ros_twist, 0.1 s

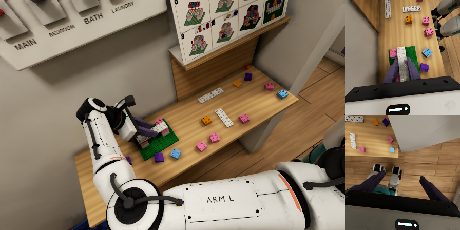R 299 -197 281, 0 0 -100, 0 -100 0, 128. L 455 472 70, 6 -48 -87, -99 -13 0, 31. Base. Camera 81 463 652, 56 -13 -82, -39 -91 -13

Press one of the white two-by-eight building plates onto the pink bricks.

right_twist: {linear: {x: 0.000, y: 0.000, z: 0.000}, angular: {x: 0.00, y: 0.00, z: 0.00}}
right_gripper: {position: 0.128}
left_twist: {linear: {x: 0.005, y: -0.005, z: -0.017}, angular: {x: 0.00, y: 0.00, z: 0.00}}
left_gripper: {position: 0.000}
cmd_vel: {linear: {x: 0.000, y: 0.000}, angular: {z: 0.00}}
